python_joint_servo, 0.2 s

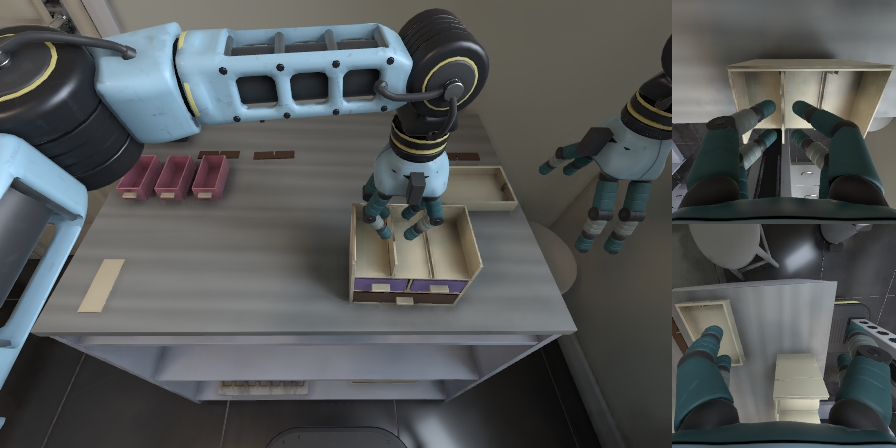R joints 87 75 -72 111 -86 104 39, 427 -345 178, 0 0 -100, -100 5 0, 112, tips 19 -71 129, 19 71 129, -19 71 129, -19 -71 129. L joints 103 1 -91 84 -77 90 -9, 403 -88 167, 0 0 -100, -4 -100 0, 16, tips 18 16 131, 19 -16 131, -19 -16 131, -19 16 131. Torso joints 622. Base. Head 0 53. Camera 128 -2 524, 60 0 -80, 0 -100 0
right.servo_j([1.510, 1.305, -1.254, 1.929, -1.502, 1.814, 0.676])
right.gripper.move(0.112)
right.move_thumb(0.019, -0.071, 0.129)
right.move_index(0.019, 0.071, 0.129)
right.move_middle(-0.019, 0.071, 0.129)
right.move_ring(-0.019, -0.071, 0.129)
left.servo_j([1.798, 0.013, -1.595, 1.470, -1.344, 1.574, -0.161])
left.gripper.move(0.016)
left.move_thumb(0.018, 0.016, 0.131)
left.move_index(0.019, -0.016, 0.131)
left.move_middle(-0.019, -0.016, 0.131)
left.move_ring(-0.019, 0.016, 0.131)
torso.move(0.622)
base.move(0.000, 0.000, 0.000)
head.move(-0.001, 0.920)

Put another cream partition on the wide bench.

right.move_thumb(0.019, -0.071, 0.128)
right.move_index(0.019, 0.072, 0.128)
right.move_middle(-0.019, 0.071, 0.128)
left.servo_j([1.788, 0.016, -1.604, 1.481, -1.355, 1.560, -0.154])
left.gripper.move(0.017)
left.move_thumb(0.018, 0.017, 0.130)
left.move_index(0.019, -0.017, 0.131)
